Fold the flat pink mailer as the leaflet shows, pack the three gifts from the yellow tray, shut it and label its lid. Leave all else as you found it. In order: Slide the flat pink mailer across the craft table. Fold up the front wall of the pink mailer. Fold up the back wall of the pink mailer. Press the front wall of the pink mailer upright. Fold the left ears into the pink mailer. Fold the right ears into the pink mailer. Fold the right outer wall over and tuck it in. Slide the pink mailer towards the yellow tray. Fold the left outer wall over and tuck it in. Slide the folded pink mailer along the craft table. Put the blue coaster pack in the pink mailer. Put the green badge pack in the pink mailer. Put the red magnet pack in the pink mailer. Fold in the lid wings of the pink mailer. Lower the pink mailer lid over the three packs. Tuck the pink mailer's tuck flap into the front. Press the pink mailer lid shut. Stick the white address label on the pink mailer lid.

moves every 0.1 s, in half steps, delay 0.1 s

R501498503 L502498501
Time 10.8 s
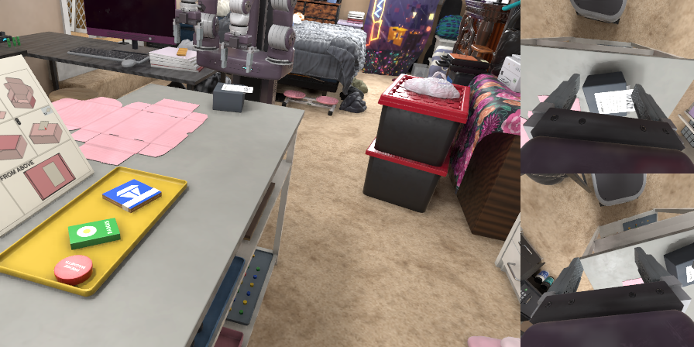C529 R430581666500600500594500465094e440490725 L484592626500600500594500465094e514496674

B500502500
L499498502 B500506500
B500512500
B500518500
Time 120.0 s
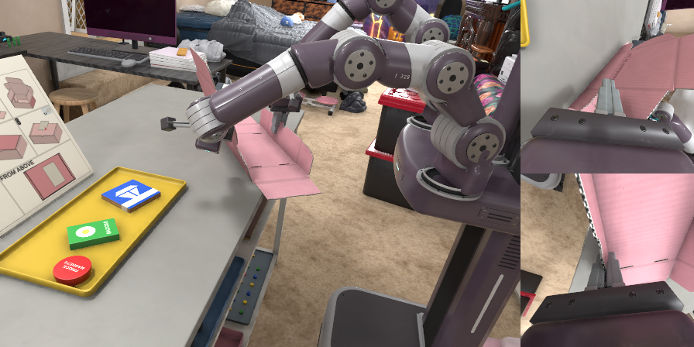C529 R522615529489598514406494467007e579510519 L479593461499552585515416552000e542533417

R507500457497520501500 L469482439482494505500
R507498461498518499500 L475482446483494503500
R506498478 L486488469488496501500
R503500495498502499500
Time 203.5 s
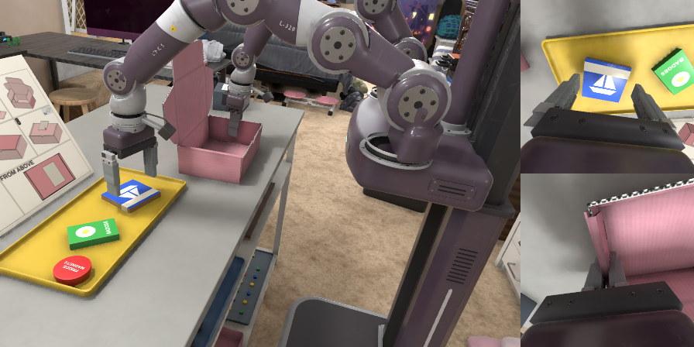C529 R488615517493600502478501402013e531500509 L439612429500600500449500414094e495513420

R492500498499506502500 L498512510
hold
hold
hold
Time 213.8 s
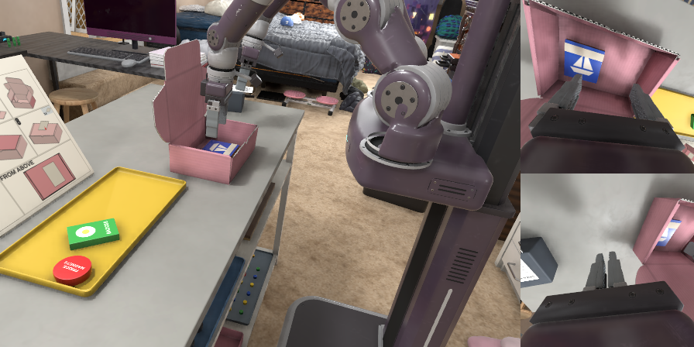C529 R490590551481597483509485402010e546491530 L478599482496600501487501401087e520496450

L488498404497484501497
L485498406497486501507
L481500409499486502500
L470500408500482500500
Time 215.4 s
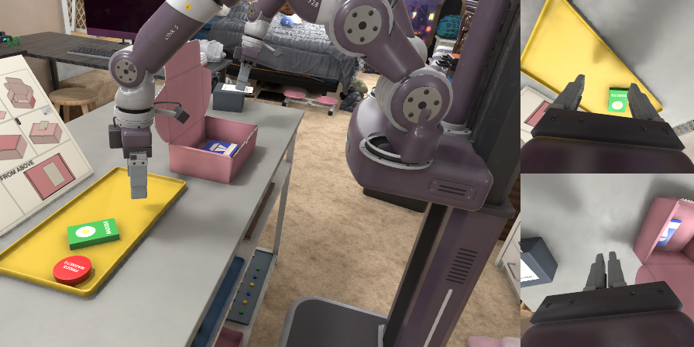C529 R490590551481597483509485402010e546491530 L445604411497600499536500407078e501501411

L443520433500488500500
L455526450498490499500
L468532469498492499500
L474536476501494498500
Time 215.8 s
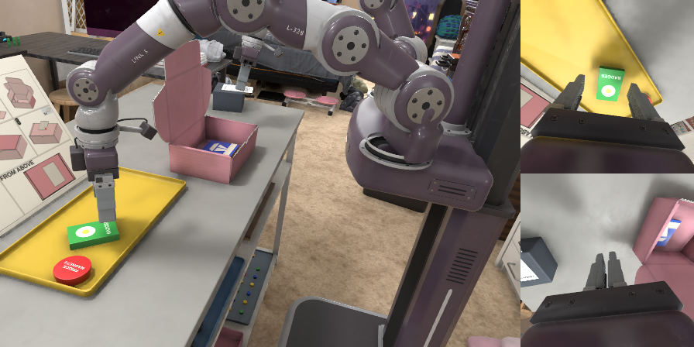C529 R490590551481597483509485402010e546491530 L434609399498600499544500410078e494513403

L476538475503494499500
L485542484
L495542496500498500500
L500532500
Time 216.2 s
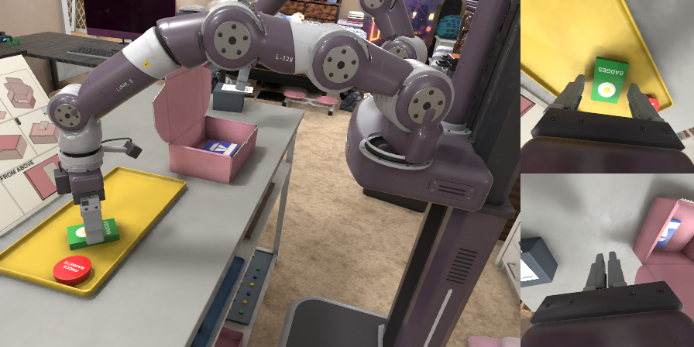C529 R490590551481597483509485402010e546491530 L430618395500600500547500412078e490525400

L502518501
L502508501
hold
hold
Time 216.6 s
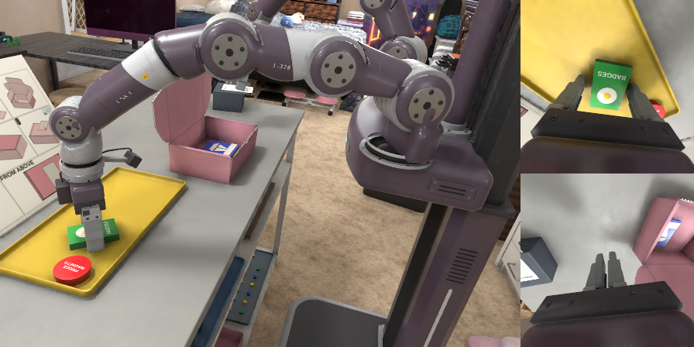C529 R490590551481597483509485402010e546491530 L430622395500600500547500412078e489530400

hold
L503498499500500500496
L504498497
hold
L504498497
hold
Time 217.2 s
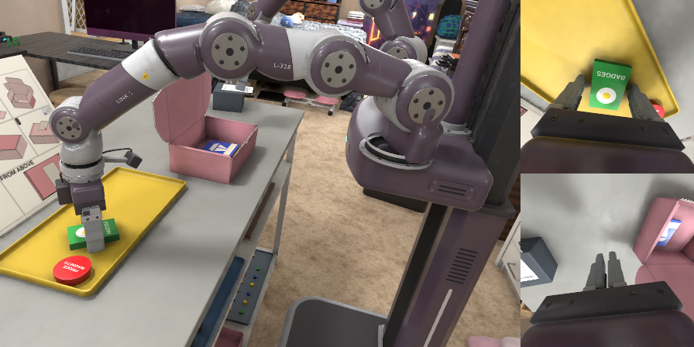C529 R490590551481597483509485402010e546491530 L430622394500600500547500412078e489529400

hold
L500498500500500500496
hold
L502498501500500500496
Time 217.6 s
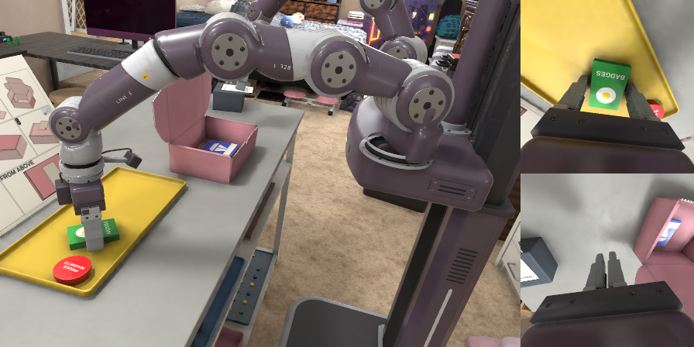C529 R490590551481597483509485402010e546491530 L430622394500600500547500412070e489530400

hold
L503498499500500500496
hold
L503498499499500502496
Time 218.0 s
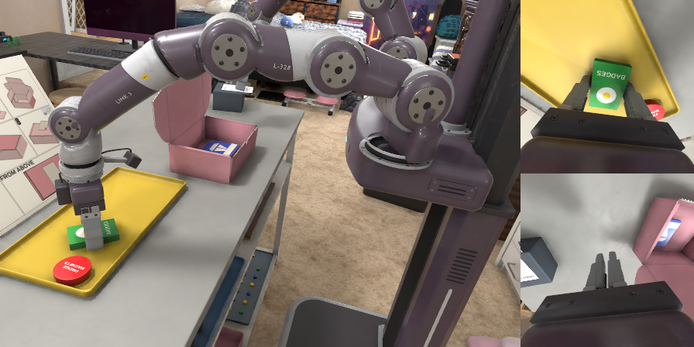C529 R490590551481597483509485402010e546491530 L430622394500600500547500412062e489530400

hold
L502498501500500500496
hold
L502498501500500500496
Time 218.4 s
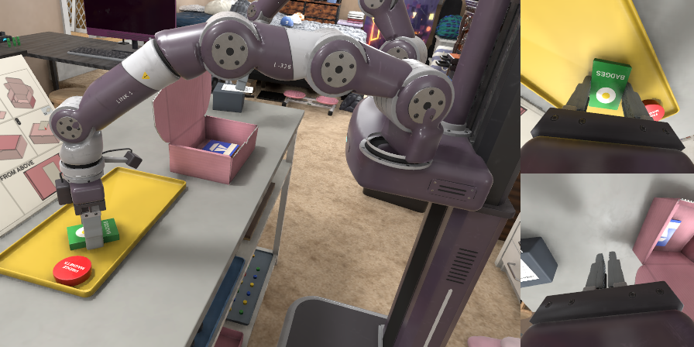C529 R490590551481597483509485402010e546491530 L430622394500600500547500412055e489529400

hold
L503498499500500500496
L503498499500500500505
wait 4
L504498502
hold
hold
hold
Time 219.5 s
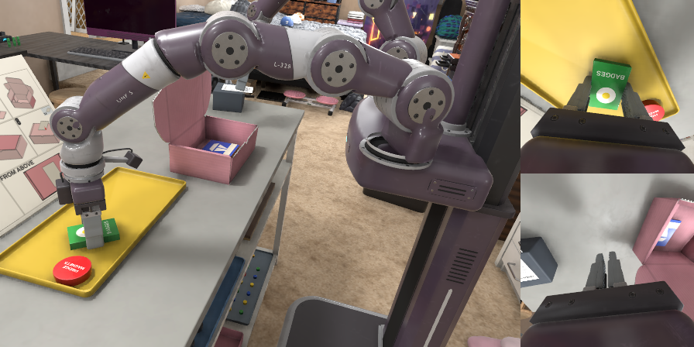C529 R490590551481597483509485402010e546491530 L430622394500600500547500412053e489529400

L504476502499500502500
L507454503498498504500
L519450516499492502500
L531456528499486502500
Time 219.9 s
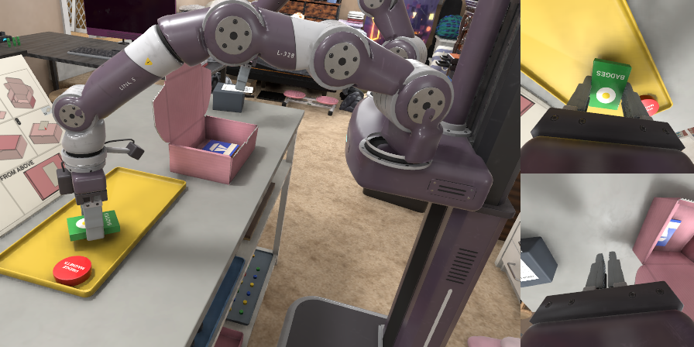C529 R490590551481597483509485402010e546491530 L431616395498600499549500413053e491524401

L533458533500482500500
L532458535500482500500
L533458533498482499500
L537462533498482499500
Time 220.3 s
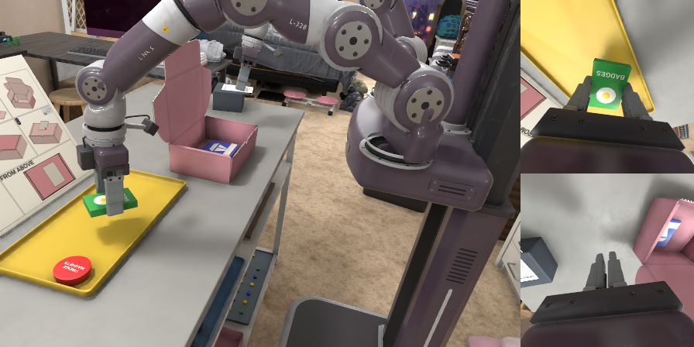C529 R490590551481597483509485402010e546491530 L437607403497600498560500420053e495511405

L544472543501482498500
L551482555503482499500
L554486559504480497500
L556484560502480496500
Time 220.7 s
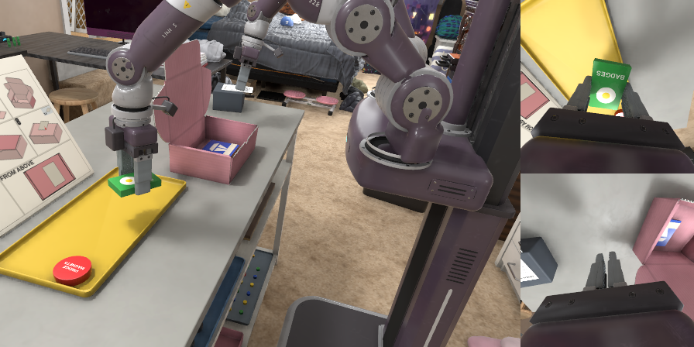C529 R490590551481597483509485402010e546491530 L447602413497600498570500429053e501501410

Re497504501 L558484561502480496500e522464533
L558486561504482497500
L558488559504482497500
L555486557504480497500
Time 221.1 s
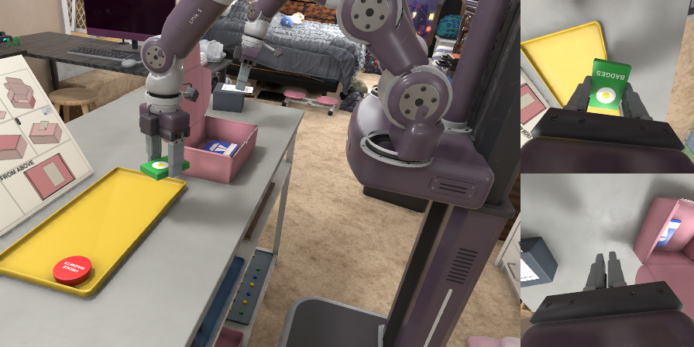C529 R490590551481597483509485402010e546491530 L459599426499600499580500440053e507493417

L546488562503480499500
L539494567501480498500
L535498572501480498500
L532500573501482498500
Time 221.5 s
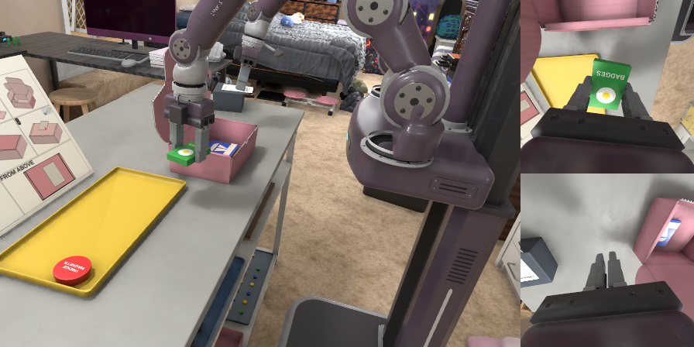C529 R490590551481597483509485402010e546491530 L469597440500600499588500453053e513488425

L532500573502482501500
L532500573502480501500
L529502574501484498500
L526508576501488498500
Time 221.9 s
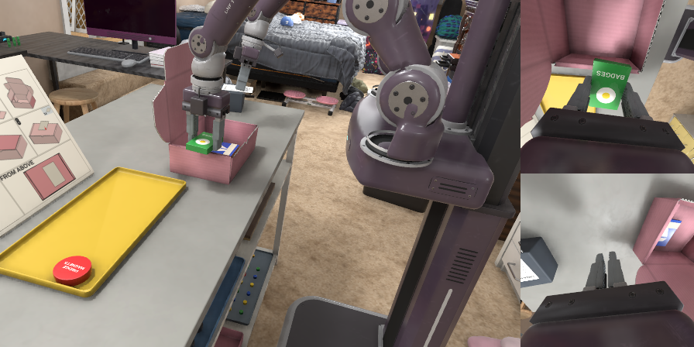C529 R490590551481597483509485402010e546491530 L475598457500600499594500467053e517488434

L523512582502488501500
L521516581502490501500
L514528555502494501500
L507544523
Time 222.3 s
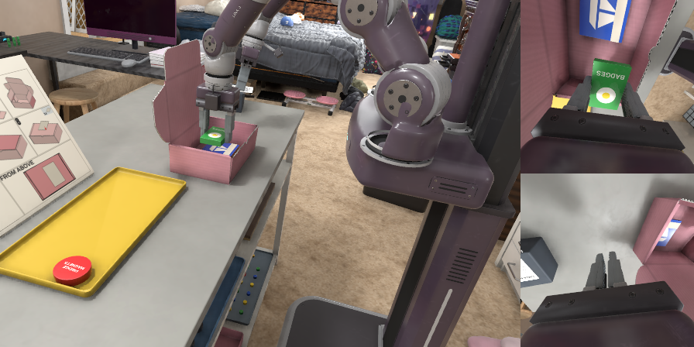C529 R490590551481597483509485402010e546491530 L480601474500600499597500474053e519493444

L503550508
L503550504
L501558503
L500564500
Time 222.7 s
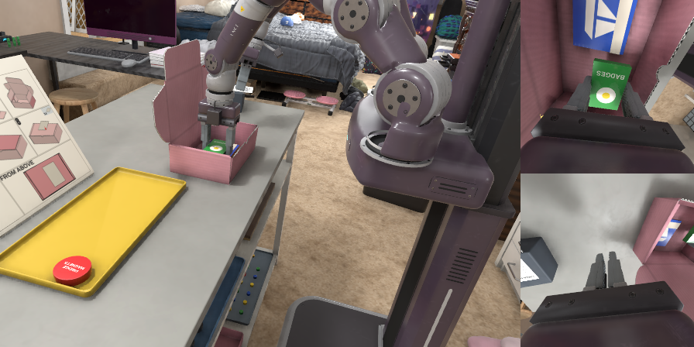C529 R490590551481597483509485402010e546491530 L481613476500600499597500475053e516500449

L501546498
L501522498
L501506498
hold
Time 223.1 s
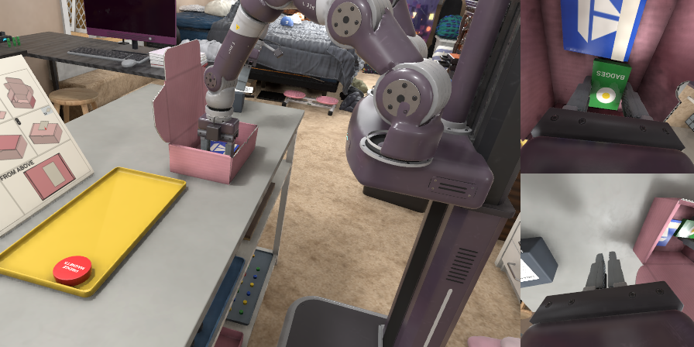C529 R490590551481597483509485402010e546491530 L480621477500600499597500475053e513507451

hold
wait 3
L500498496
hold
hold
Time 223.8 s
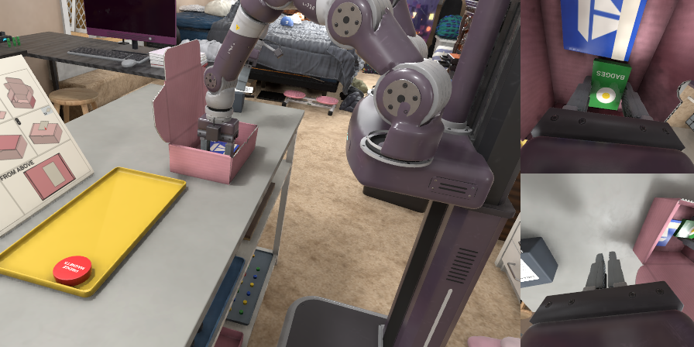C529 R490590551481597483509485402010e546491530 L480621476500600500597500475053e513507451

hold
L502502496
L505504494500500500514
L504502495500500500511
L502496496
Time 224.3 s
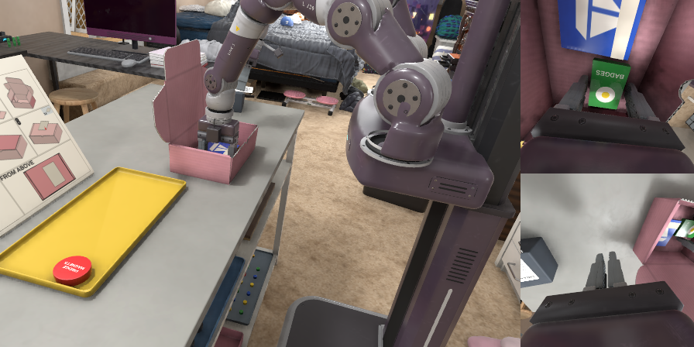C529 R490590551481597483509485402010e546491530 L481622476500600499597500475067e512508451

L503476499
L502452501
L502436496
L499428493500500500504
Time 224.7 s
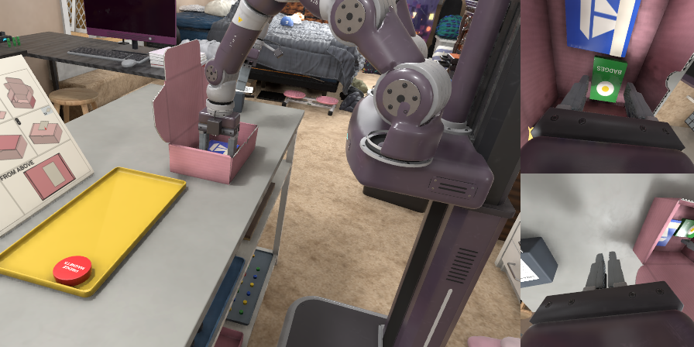C529 R490590551481597483509485402010e546491530 L481615476500600500597500475064e514504450

L497426492
L495430487
L484452455498500499500
L470478419496500500505
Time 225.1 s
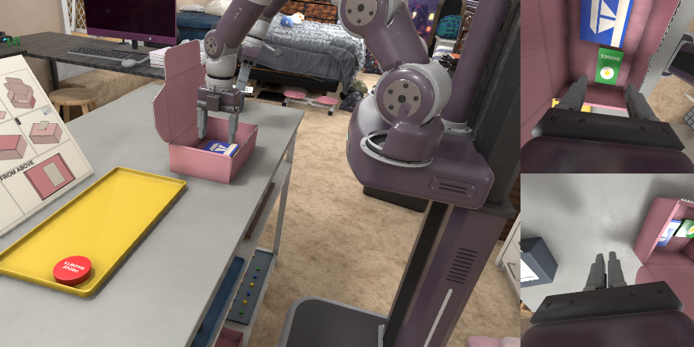C529 R490590551481597483509485402010e546491530 L479600473499600500597501475068e519494445

L463492405493500501500
L461494404493500501503
L463496405493500501500
L465498406493500501500
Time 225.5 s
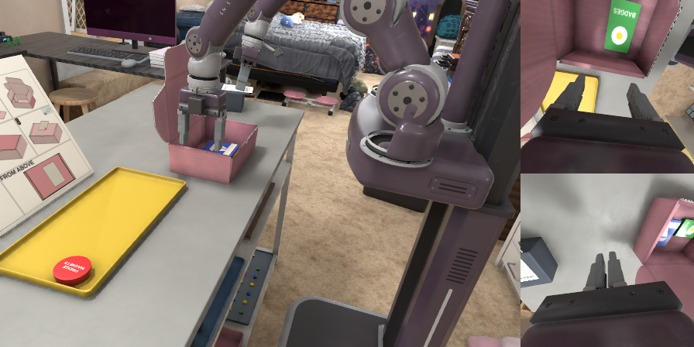C529 R490590551481597483509485402010e546491530 L471598453499600496597500474076e516491435

L467502411493500501500
L467506416495500502500
L464506417495500502500
L463504418495500502500
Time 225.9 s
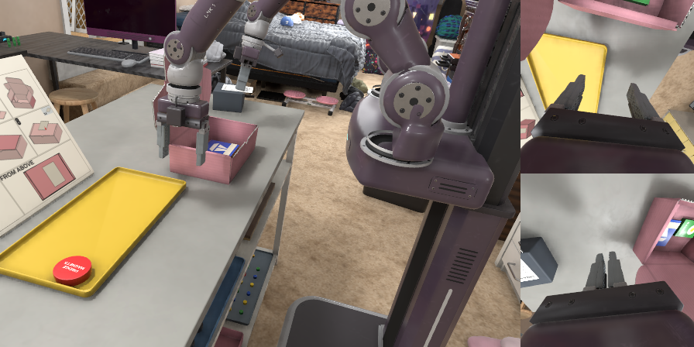C529 R490590551481597483509485402010e546491530 L463599434498600492597500474076e511491426

L463504420495500502500
R503498499 L462508422495500502504
L463508420
L462506418496500503500
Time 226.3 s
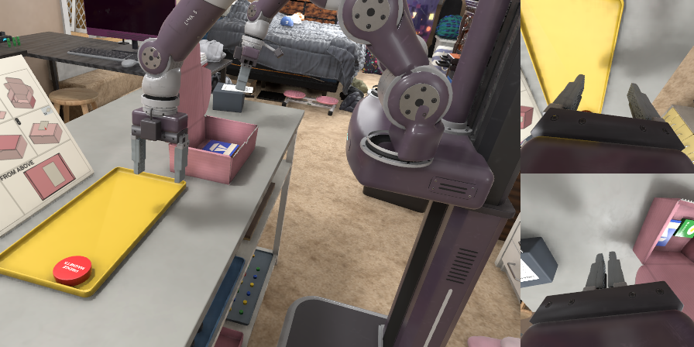C529 R490590551481597483509485402010e547491530 L455601417498599489597499474080e506494417

L462504418494500504497
L462504418
L455516417496498503500
L451532417495498502500
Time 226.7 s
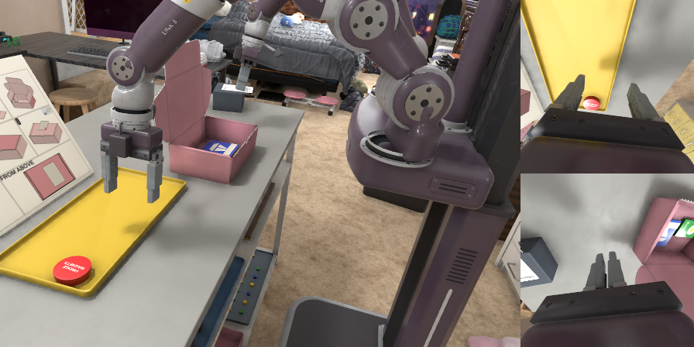C529 R490590551481597483509485402010e547491530 L446602399497599487597500474077e502499408

L448538413495500502500
L450538410
L453536409496500503500
L455534417
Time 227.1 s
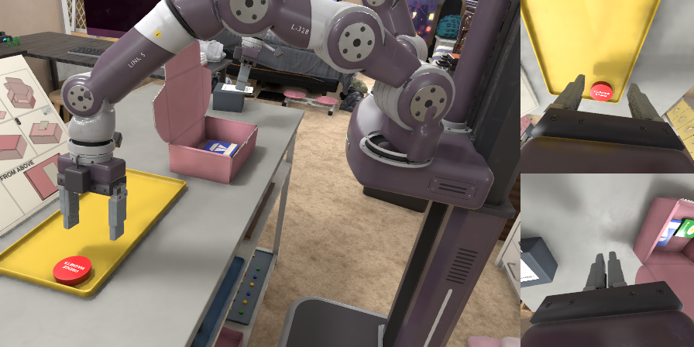C529 R490590551481597483509485402010e547491530 L435610380497599485597499475077e495513398

L473522450496500503500
L493506483
hold
L502498501
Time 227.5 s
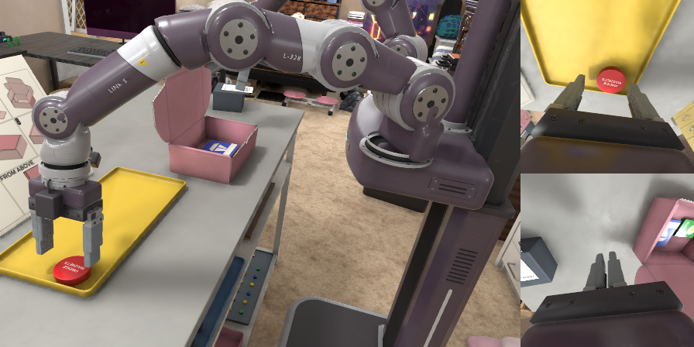C529 R490590551481597483509485402010e547491530 L430614371496599483597500475077e492524392

hold
L503500499500500500496
L510508494
L517518488
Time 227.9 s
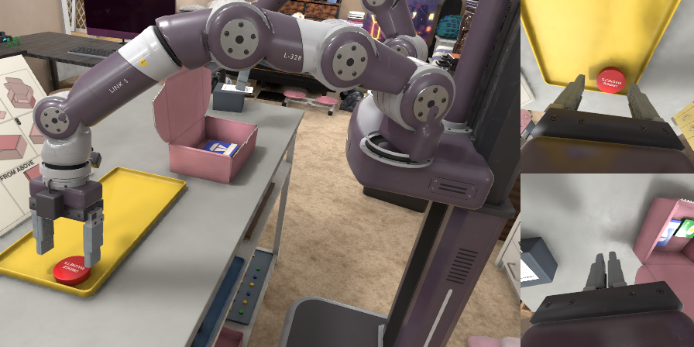C529 R490590551481597483509485402010e547491530 L430614371496599483597500475077e492524392

L513524491
L507526494
L505522498
L504514502
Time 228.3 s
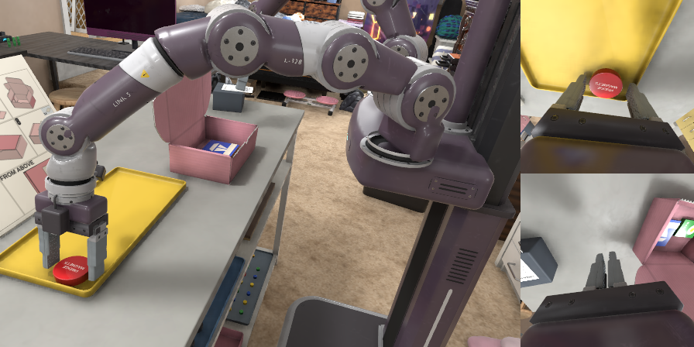C529 R490590551481597483509485402010e547491530 L432620369496599483597499475073e492526391

L502504501
hold
hold
L502498501500500500496
hold
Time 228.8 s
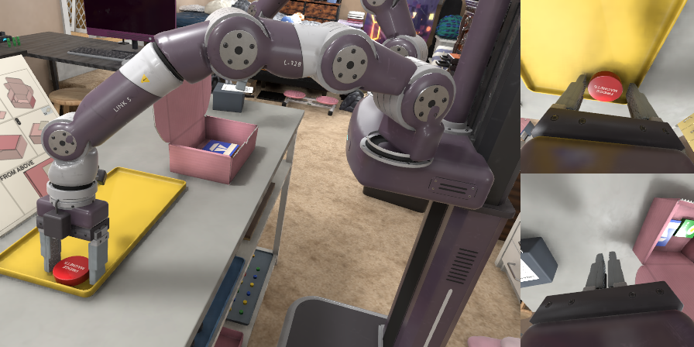C529 R490590551481597483509485402010e547491530 L432621369496599483597500475073e491527391

L503498499500500500496
hold
L502498501499500502496
L502498501
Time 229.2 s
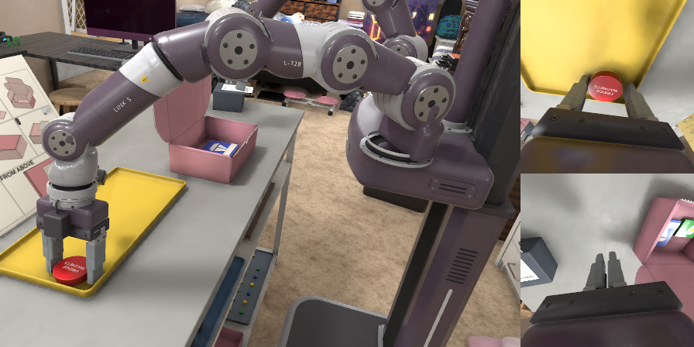C529 R490590551481597483509485402010e547491530 L432621369496599483597500475065e491527391

L502498501500500500496
hold
L503498499500500500496
hold
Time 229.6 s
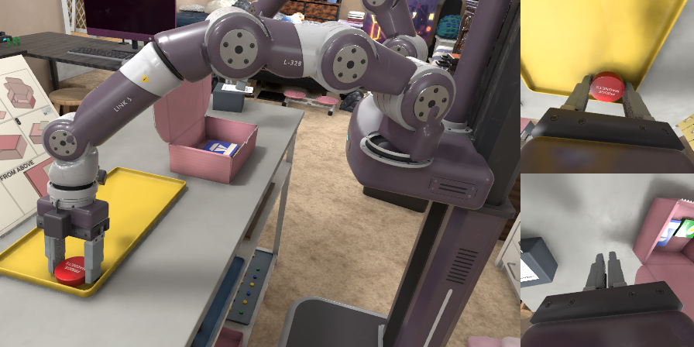C529 R490590551481597483509485402010e547491530 L432621369496598483597500475058e491527391

L502498501500500500496
L502498501
L502498501500500500505
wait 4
L504498502
hold
L504498502
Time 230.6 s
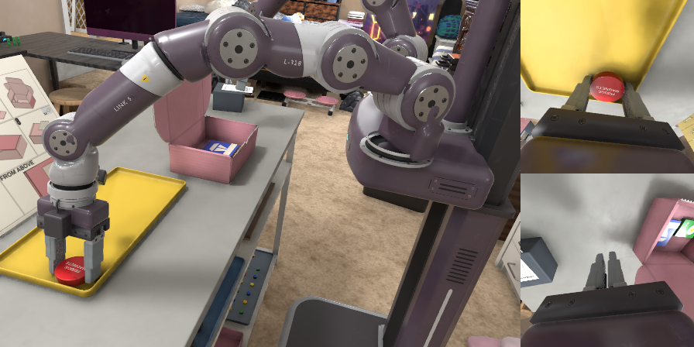C529 R490590551481597483509485402010e547491530 L432621369496598483597500475056e492527391

hold
hold
L505476504
L507456512500502500500
L517452535500512500500
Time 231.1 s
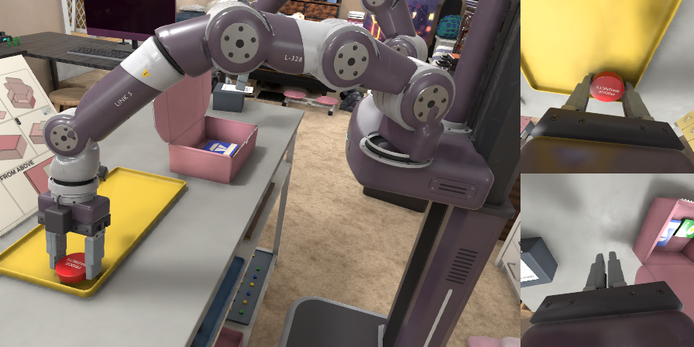C529 R490590551481597483509485402010e547491530 L432618370495598483597500474056e492525391

L529458556500522500500
L531460566500526500500
L529460569501528498500
L529460569501528498500
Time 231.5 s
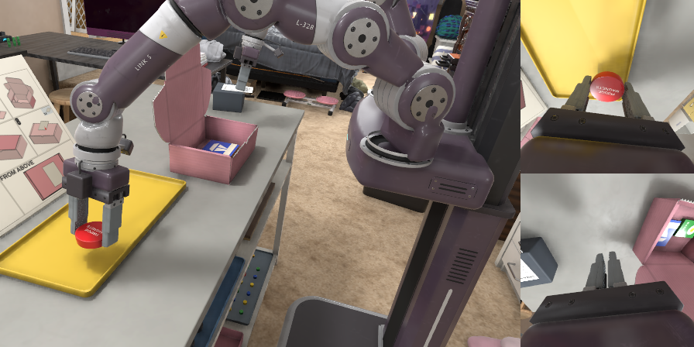C529 R490590551481597483509485402010e547491530 L438609382492598484591501459056e496511397

L531462570501526498500
L534470567501528498500
L537478566501530498500
L540484565501532498500
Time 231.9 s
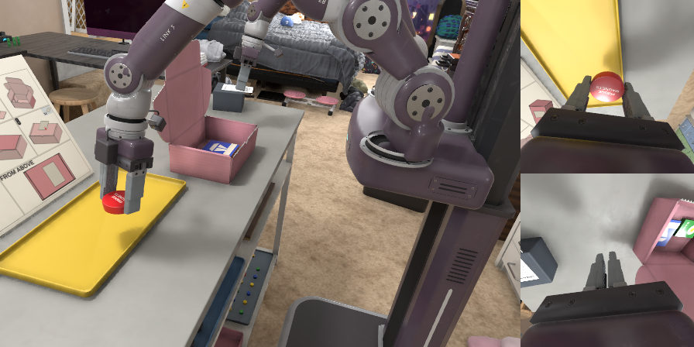C529 R490590551481597483509485402010e547491530 L444602397489598486580500440056e502500405

L540488565501532498500
L538488569501530498500
L538488569500530500500
L536488568500532500500
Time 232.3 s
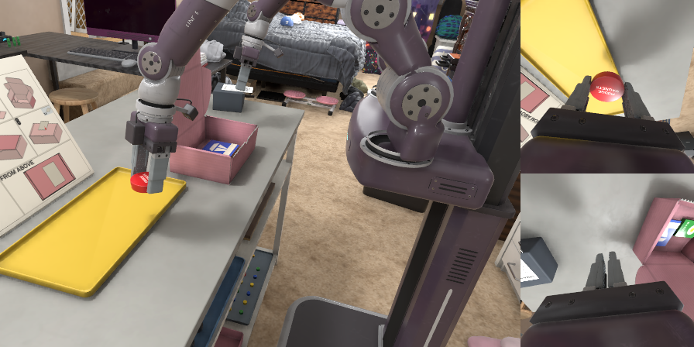C529 R490590551481597483509485402010e547491530 L453600412486598488564500423056e507493413

L539488567501532498500
L539488567503530499500
L535488570503532499500
L531492575501534498500
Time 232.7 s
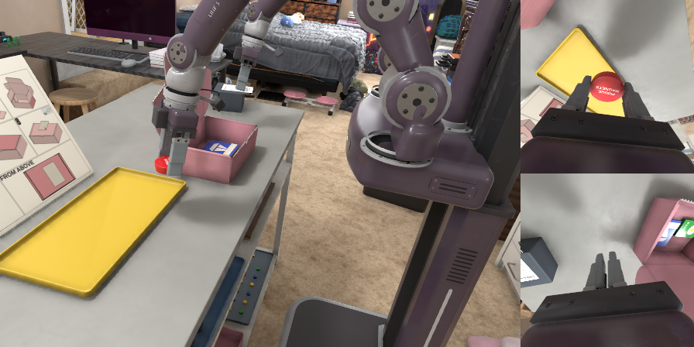C529 R490590551481597483509485402010e546491530 L461598427484598492544500410056e513488420

L525494578501536498500
L524494580500536500500
L523494582502536501500
L524496585503538499500
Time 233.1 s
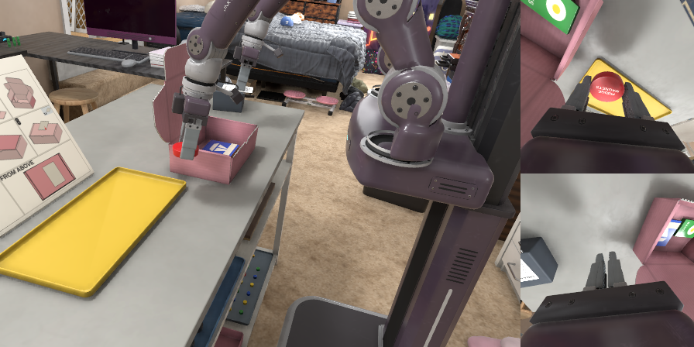C529 R490590551481597483509485402010e546491530 L466596444483598496519499402056e518487428

L521498581501536498500
L513502570500530500500
L504504562502526501500
L500506560503522499500
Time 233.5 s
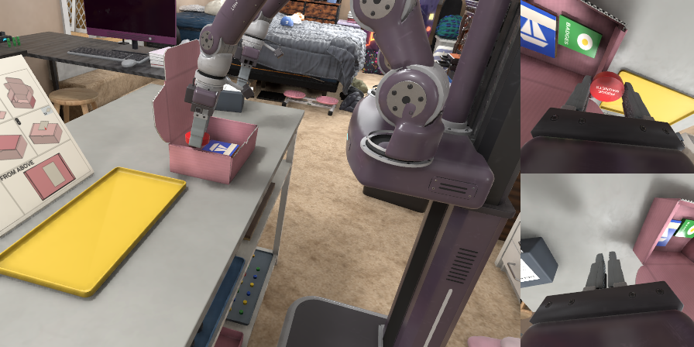C529 R490590551481597483509485402010e546491530 L470597461483598500494499400056e520488436

L498506561503522499500
L496506560502522501500
L494508555502520501500
L492522536502512501500
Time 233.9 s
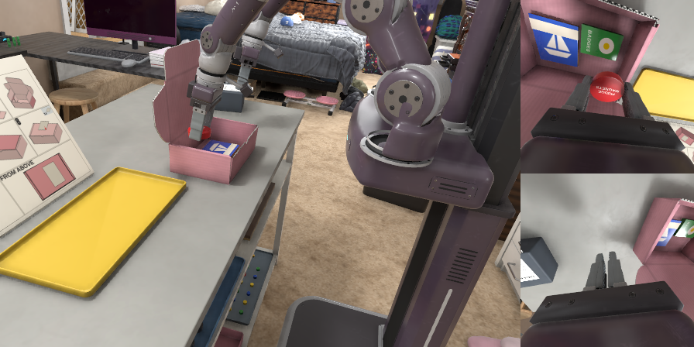C529 R490590551481597483509485402010e546491530 L469598474483599503478500402056e519492442

L491542518
L490554511
L490558511
L495568506
